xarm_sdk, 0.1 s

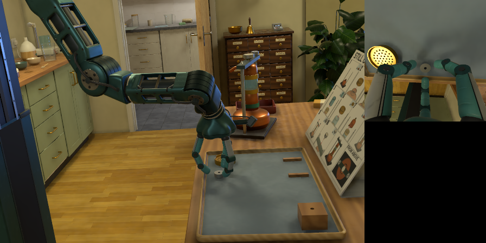R 519 -25 33, 0 0 -100, -37 -93 0, 44, tips 0 -30 152, 26 15 152, -26 15 152. Base. Camera 625 -1021 484, -18 94 -30, 98 16 -9
arm.set_servo_cartesian([518.7, -24.7, 32.9, 179.9, -0.2, -21.8])
arm.set_gripper_position(253)
arm.move_thumb(0.0, -30.5, 152.2)
arm.move_index(26.3, 15.2, 152.4)
arm.move_middle(-26.0, 15.0, 152.1)
base.move(0.0, 0.0, 0.0)

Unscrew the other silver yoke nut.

arm.set_servo_cartesian([519.0, -24.7, 43.7, 179.9, -0.1, -21.8])
arm.set_gripper_position(269)
arm.move_thumb(0.0, -31.5, 152.1)
arm.move_index(27.9, 16.4, 152.4)
arm.move_middle(-27.4, 16.1, 152.1)
